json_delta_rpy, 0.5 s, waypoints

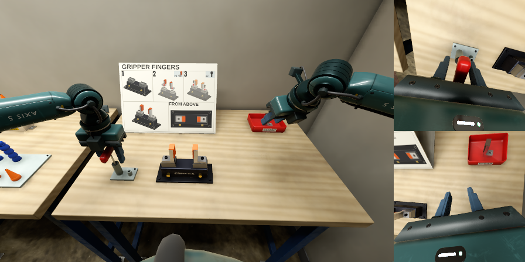R 504 -306 169, 53 6 -85, 9 -100 -1, 38. L 487 208 80, -2 0 -100, -14 -99 0, 44. Base. Head -8 39. Camera 114 -11 470, 77 -10 -63, -13 -99 0

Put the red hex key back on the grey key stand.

{"left": {"position": {"x": 12.5, "y": -0.6, "z": 75.0}, "rotation": {"roll": -0.2, "pitch": -5.4, "yaw": 0.0}}, "head": {"pan": -0.2, "tilt": -0.1}}
